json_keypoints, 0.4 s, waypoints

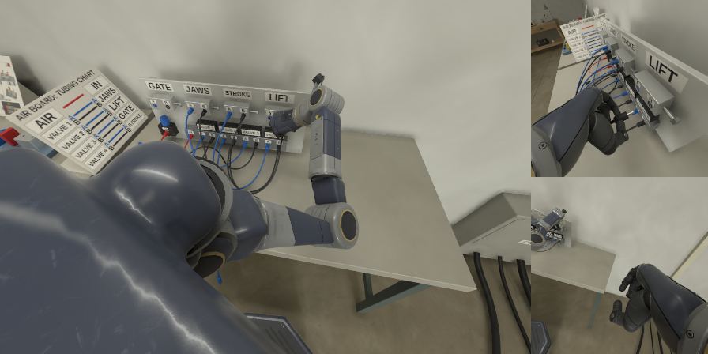R 381 -474 1271, 1 45 -90, 82 51 26, 10, tips 17 29 106, 18 64 108, 6 44 74, -10 40 66, -21 39 59. L 523 479 1053, 35 25 -90, 59 -80 0, 2, tips 19 -34 106, 18 -58 108, 6 -46 63, -10 -44 55, -22 -42 50. Base. Head 50 50. Camera 83 57 1516, 41 49 -77, 77 -64 0
{"right": {"points": [380.2, -527.9, 1378.2, 368.9, -481.9, 1266.9, 393.2, -466.8, 1274.7], "thumb": [17.2, 29.3, 106.5], "index": [17.7, 64.1, 108.1], "middle": [6.4, 43.8, 73.8], "ring": [-9.8, 40.1, 66.3], "little": [-21.1, 39.0, 59.3]}, "left": {"points": [480.9, 448.7, 1161.2, 529.3, 470.0, 1052.9, 516.0, 488.1, 1052.9], "thumb": [18.6, -34.3, 105.5], "index": [18.4, -57.9, 107.7], "middle": [6.1, -45.5, 62.8], "ring": [-10.1, -43.7, 55.3], "little": [-21.9, -41.8, 50.4]}, "base": [0.0, 0.0, 0.000], "head": [0.872, 0.872]}

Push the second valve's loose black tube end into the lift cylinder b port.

{"right": {"points": [379.8, -528.0, 1378.3, 368.3, -482.2, 1266.9, 393.1, -466.8, 1274.7], "thumb": [16.3, 30.0, 105.9], "index": [17.6, 64.0, 108.1], "middle": [6.4, 44.1, 73.8], "ring": [-9.8, 40.2, 66.4], "little": [-21.5, 39.7, 58.6]}, "left": {"points": [504.0, 475.0, 1146.9, 549.9, 498.8, 1038.1, 537.3, 514.4, 1038.0], "thumb": [19.6, -46.3, 99.5], "index": [21.3, -44.8, 99.7], "middle": [6.1, -44.5, 63.2], "ring": [-10.3, -44.0, 55.0], "little": [-21.2, -41.0, 51.1]}, "head": [0.870, 0.872]}
